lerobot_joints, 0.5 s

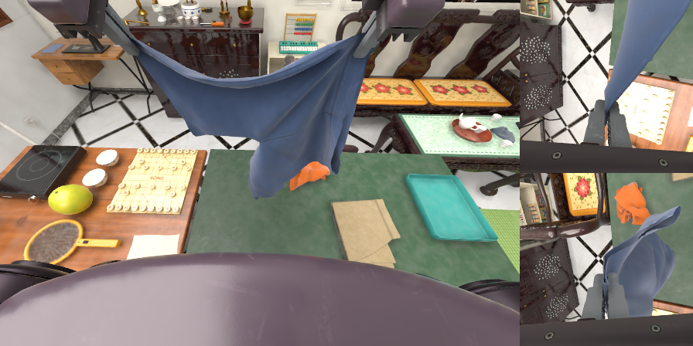R joints 155 37 -113 104 -84 28 63, 490 -168 1469, 47 0 -88, -88 1 -47, 3. L joints 167 46 -129 107 -80 31 52, 487 255 1469, 47 0 -88, -88 0 -47, 4. Torso joints 915. Base. Head 2 58. Camera 125 3 1612, 53 2 -85, 4 -100 0
{"right_j1.pos": 155.3, "right_j2.pos": 36.9, "right_j3.pos": -112.8, "right_j4.pos": 104.5, "right_j5.pos": -83.8, "right_j6.pos": 28.3, "right_j7.pos": 63.5, "right_grip.pos": 3, "left_j1.pos": 167.2, "left_j2.pos": 45.6, "left_j3.pos": -129.1, "left_j4.pos": 106.7, "left_j5.pos": -80.2, "left_j6.pos": 30.8, "left_j7.pos": 52.2, "left_grip.pos": 3, "t1.pos": 914.8, "forward.pos": 0.0, "left.pos": 0.0, "turn_left.pos": 0.0, "pan.pos": 2.1, "tilt.pos": 57.5}

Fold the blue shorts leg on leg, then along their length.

{"right_j1.pos": 155.7, "right_j2.pos": 35.3, "right_j3.pos": -114.5, "right_j4.pos": 104.0, "right_j5.pos": -81.2, "right_j6.pos": 27.9, "right_j7.pos": 64.8, "right_grip.pos": 0, "left_j1.pos": 167.0, "left_j2.pos": 46.1, "left_j3.pos": -129.8, "left_j4.pos": 105.4, "left_j5.pos": -79.7, "left_j6.pos": 29.7, "left_j7.pos": 50.6, "left_grip.pos": 6, "t1.pos": 914.6, "forward.pos": 0.0, "left.pos": 0.0, "turn_left.pos": 0.0, "pan.pos": 2.2, "tilt.pos": 57.5}
